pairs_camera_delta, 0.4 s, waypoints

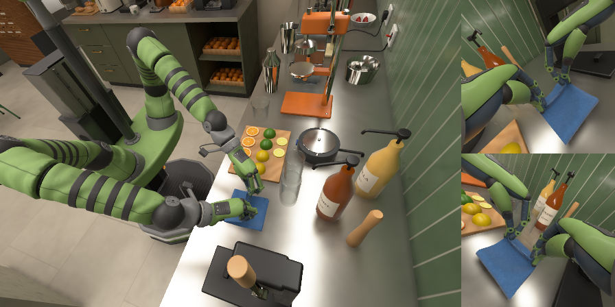R 37 194 675, 39 46 80, 91 -35 -24, 0, tips 14 35 146, 23 47 144, 7 49 144. L 65 122 728, 25 79 56, -64 -30 71, 0, tips 13 -35 146, 23 -44 145, 6 -48 144. Camera 707, -14 -62 -77

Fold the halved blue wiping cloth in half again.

R: position x=+31 y=+22 z=+13 rotation rx=-0.1 ry=+0.2 rz=+0.4 thumb thumb_x=+2 thumb_y=+16 thumb_z=-2 index index_x=-3 index_y=-11 index_z=-5 middle middle_x=+0 middle_y=-5 middle_z=-2 | L: position x=+31 y=+22 z=+12 rotation rx=+0.0 ry=-0.3 rz=-0.2 thumb thumb_x=+2 thumb_y=-16 thumb_z=-2 index index_x=-3 index_y=+11 index_z=-6 middle middle_x=+0 middle_y=+5 middle_z=-3
